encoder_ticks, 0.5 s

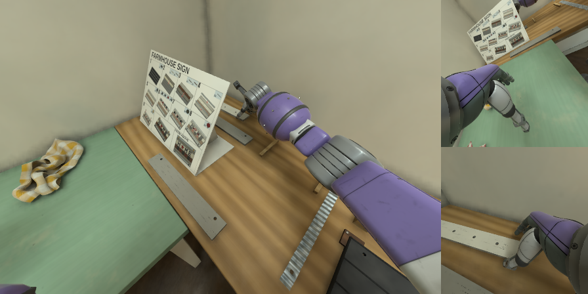R joints 96 12 -53 52 20 -60 89, 782 -109 4, 34 37 -87, 73 -68 0, 44, tips 15 6 124, 15 88 125, 6 43 74, -10 40 66. L joints -32 37 92 124 110 -90 -44, 191 458 108, 0 0 -100, -86 50 0, 96, tips 15 12 123, 21 -106 124, 4 -106 125, -13 -107 122. Torso joints 341. Base. Head 0 47. Camera 190 0 397, 69 0 -73, 0 -100 0
3137,2189,1449,2635,2274,1369,3056,44,15,6,124,15,88,125,6,43,74,-10,40,66,1684,2474,3091,3462,3300,1022,1547,96,15,12,123,21,-106,124,4,-106,125,-13,-107,122,341,0,0,2048,2048,2580

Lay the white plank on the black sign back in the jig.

3129,2183,1438,2608,2269,1400,3065,41,15,9,124,15,85,125,6,44,74,-10,41,66,1684,2475,3091,3462,3300,1022,1547,96,15,12,123,21,-106,124,4,-106,125,-13,-107,122,341,0,0,2048,2048,2581
